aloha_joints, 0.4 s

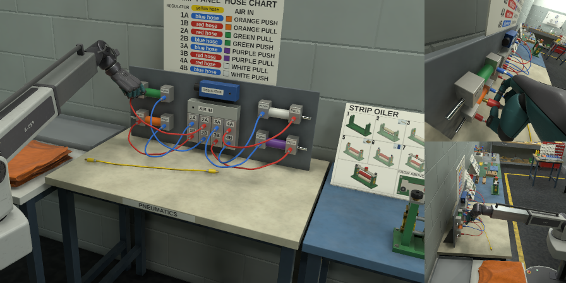R joints -19 101 266 -35 -86 104, 846 170 203, 34 15 -93, 20 -98 -9, 0, tips 18 36 104, 21 59 104, 7 32 69, -8 29 64, -17 31 56. Torso joints 574. Base. Camera -445 -954 719, 80 47 -38, 52 -85 4
[-0.339, 1.757, 0.266, -0.607, -1.506, 1.814, 0.00, 0.018, 0.036, 0.104, 0.021, 0.059, 0.104, 0.007, 0.032, 0.069, -0.008, 0.029, 0.064, -0.017, 0.031, 0.056, 0.574, 0.000, 0.000, 0.000]

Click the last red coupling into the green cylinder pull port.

[-0.335, 1.752, 0.284, -0.606, -1.560, 1.825, 0.00, 0.022, 0.049, 0.096, 0.021, 0.046, 0.095, 0.007, 0.033, 0.069, -0.009, 0.029, 0.062, -0.016, 0.031, 0.057, 0.574, 0.000, 0.000, 0.000]
